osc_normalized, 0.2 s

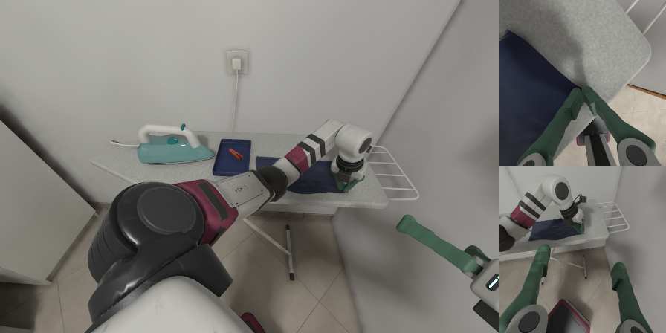R 412 -42 1096, 61 57 -55, 48 -82 -31, 100. L 604 152 899, 24 -10 -96, 20 -97 16, 0. Camera 104 61 1386, 47 53 -70, 75 -66 0

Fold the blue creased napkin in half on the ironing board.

[0.000, 0.000, 0.000, 0.000, 0.000, 0.000, -1.00, -0.002, -0.062, -0.009, 0.000, 0.000, 0.000, 1.00]
